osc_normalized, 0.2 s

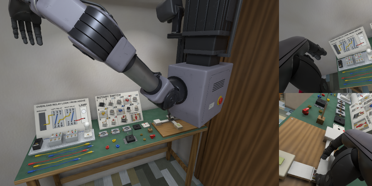R 368 -351 69, -21 9 -97, 46 89 -1, 17, tips 15 24 124, 22 68 125, 5 45 63, -12 43 56, -28 40 51. L 372 564 739, 0 0 -100, -100 0 0, 96, tips 15 12 123, 26 -105 124, 5 -106 125, -16 -106 122, -40 -102 103. Base. Camera -294 642 746, 70 -62 -35, -66 -75 1

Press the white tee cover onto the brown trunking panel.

[-0.049, -0.010, -0.048, 0.001, 0.014, 0.083, 0.95, 0.000, 0.000, 0.000, 0.000, 0.000, 0.000, 0.000, 0.000, 0.000, 0.000, 0.000, 0.000, 0.000, 0.000, 0.000, 0.000, 0.000, 0.000, 0.000, 0.000, 0.000, -1.00, 0.000, 0.000, 0.000, 0.000, 0.000, 0.000, 0.000, 0.000, 0.000, 0.000, 0.000, 0.000, 0.000, 0.000, 0.000, 0.000, 0.000, 0.000]
